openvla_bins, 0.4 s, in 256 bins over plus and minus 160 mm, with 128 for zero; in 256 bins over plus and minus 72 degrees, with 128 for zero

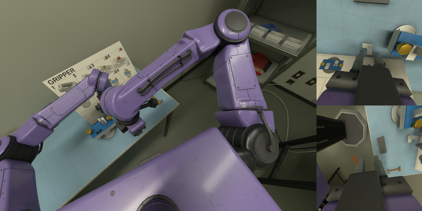R -91 96 451, 0 50 86, -67 -65 37, 30. L -239 3 625, 0 50 86, -74 58 -34, 33. Camera 627, 0 -50 -87

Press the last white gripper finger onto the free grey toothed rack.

128 128 128 128 128 128 82 128 145 156 128 128 128 91
